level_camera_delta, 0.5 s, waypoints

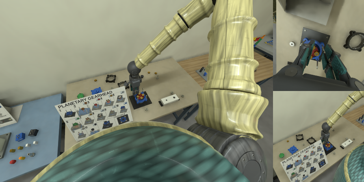R -14 648 485, 0 100 0, -36 0 93, 33. Base. Head -21 53. Camera 788, 0 80 60, 100 0 0

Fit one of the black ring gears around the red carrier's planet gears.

R433515590500497500576 B500500500
